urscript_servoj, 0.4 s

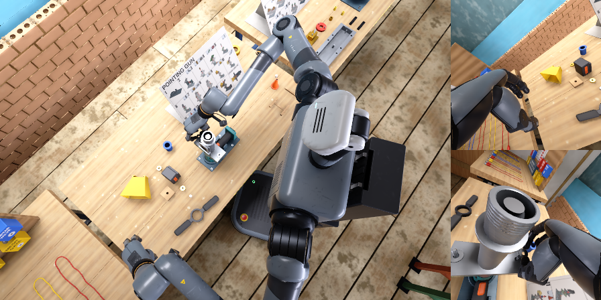R joints 38 71 -71 129 39 -40 44, 456 -101 194, -9 8 -99, 77 63 -2, 6, tips 17 29 108, 25 60 109, 6 44 65, -13 42 58. L joints -16 67 17 131 69 -68 8, 470 371 334, 0 0 -100, -94 34 0, 54, tips 17 -12 123, 27 -82 125, 6 -82 125, -13 -41 67. Torso joints 749. Base. Camera 229 252 1302, 8 -28 -96, -96 -28 0
servoj([0.6689, 1.2450, -1.2361, 2.2575, 0.6868, -0.6961, 0.7597]) # right
rq_move(238) # right
set_thumb([0.017, 0.029, 0.108]) # right
set_index([0.025, 0.060, 0.109]) # right
set_middle([0.006, 0.044, 0.065]) # right
set_ring([-0.013, 0.042, 0.058]) # right
servoj([-0.2809, 1.1680, 0.3033, 2.2778, 1.2023, -1.1848, 0.1342]) # left
rq_move(112) # left
set_thumb([0.017, -0.012, 0.123]) # left
set_index([0.027, -0.082, 0.125]) # left
set_middle([0.006, -0.082, 0.125]) # left
set_ring([-0.013, -0.041, 0.067]) # left
set_torso([0.749])
set_base([0.000, 0.000, 0.0000])

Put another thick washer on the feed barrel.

servoj([0.6619, 1.2350, -1.2388, 2.2498, 0.6749, -0.6948, 0.7617]) # right
rq_move(255) # right
set_thumb([0.018, 0.032, 0.106]) # right
set_index([0.025, 0.056, 0.108]) # right
set_ring([-0.013, 0.041, 0.059]) # right
set_middle([0.006, -0.081, 0.125]) # left
set_ring([-0.013, -0.041, 0.066]) # left
set_base([0.000, 0.000, -0.0005])
